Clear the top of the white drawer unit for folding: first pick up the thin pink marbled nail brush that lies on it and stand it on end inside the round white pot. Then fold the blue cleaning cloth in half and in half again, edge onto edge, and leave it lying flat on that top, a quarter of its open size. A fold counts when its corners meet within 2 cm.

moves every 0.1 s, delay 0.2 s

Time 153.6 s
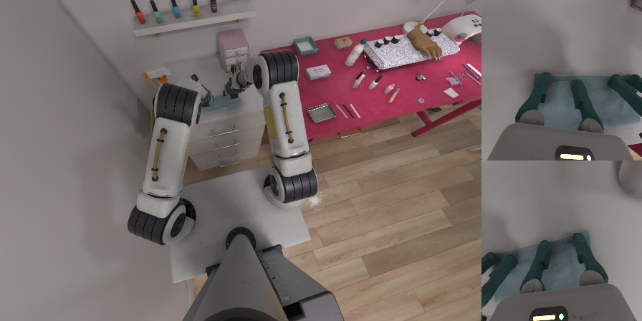C569 R487667412473581553593508535033e523571332 L460667400500581559599492512033e468575310

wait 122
R501500500
R501496500e501497502 L499495500e502498501
R501488500e501489502 L499487500e502489501
R500478500e501481501 L500478499e501481501
R500473498e500477500 L500474498e501478500
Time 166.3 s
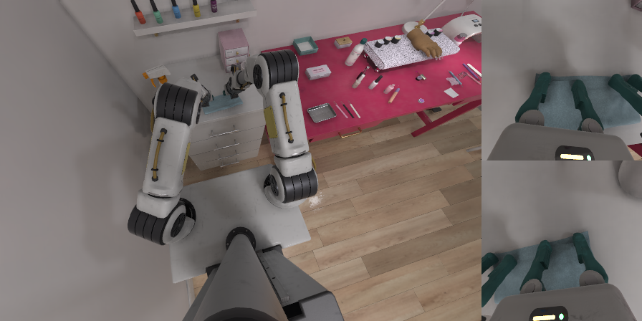C569 R487667412473581553593508535034e523571332 L460666400500581559599492512034e468574310

R500475498e500478500 L500475498e501479500
R500481499e499483502 L500481499e499482502
R500490500e499491503 L500490499e499490502
Le500498502
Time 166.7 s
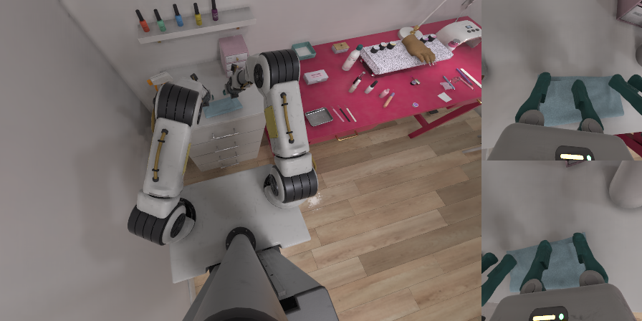C568 R484663413474581553594508534034e520567332 L456662401500581559599491512034e465570311

hold
hold
hold
hold
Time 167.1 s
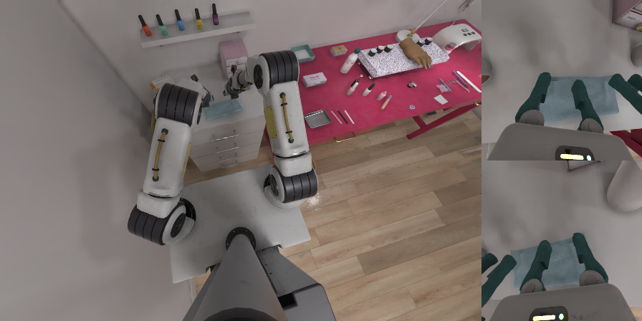C570 R485668409473581552593508536034e522571329 L458667397499581559599491514034e467575307

R498503497501500499500 L502503499500500501500
R497507496501500497500 L504507498500500503500
R497510495501500496500 L505511496499500504500
R497511495502500496500 L506512495499500505500
R497512495502500496500 L506513495500500504500
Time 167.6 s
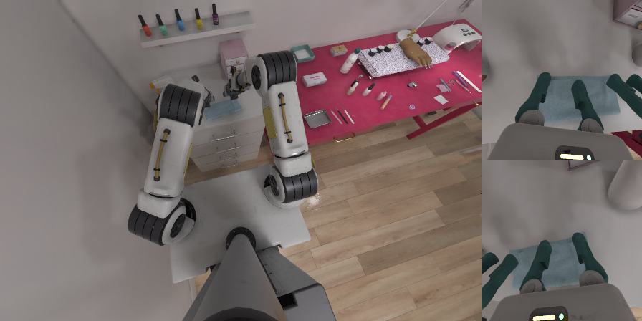C570 R485669408474581553593506536034e520571329 L458668397497581559599493514034e469576307

R498512495502500497500 L504512496500500504500
R499511496501500498500 L502511497
R500510497 L502509498
R500507499500500499500 L500508498
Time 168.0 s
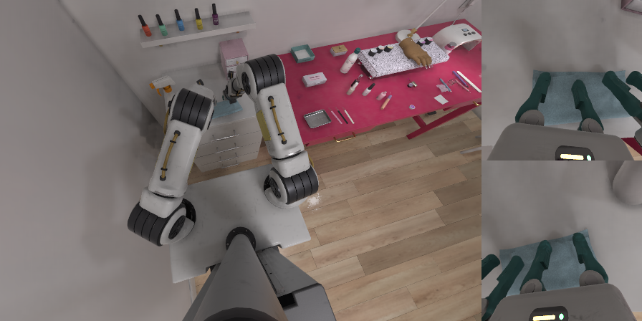C570 R483674407478581555593501536034e514574329 L460674395493581558599499513034e474580307

R500506499 L499506498
R500504499 L499504499
R500502499 L500502499
hold
